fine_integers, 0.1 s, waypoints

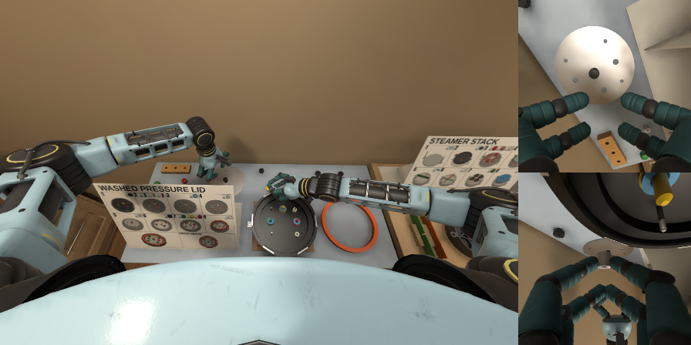R 398 -53 130, 32 68 -66, -90 43 0, 10, tips 19 -14 130, 19 12 131, -19 6 128, -19 -5 128. L 468 171 132, 0 0 -100, -90 44 0, 28, tips 19 22 109, 19 -22 109, -19 -22 109, -19 22 109. Base. Head 0 60. Camera 120 -1 729, 49 0 -87, 0 -100 0
39823,-5325,13011,-12643,19936,5665,977,1852,-1353,13036,1857,1244,13051,-1857,625,12800,-1857,-498,12797,46786,17059,13207,16641,-26630,-15,2836,1857,2224,10906,1857,-2233,10924,-1857,-2221,10906,-1857,2201,10908,0,0,0,-6,10523

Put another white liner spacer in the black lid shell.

34897,-4310,12566,-15135,18469,6916,0,1852,-210,12602,1857,-698,12153,-1857,-470,12217,-1857,648,12147,46808,17107,13190,16616,-26680,-29,2876,1857,2176,10892,1857,-2222,10903,-1857,-2247,10918,-1857,2227,10921,23,-58,-1,20,10453
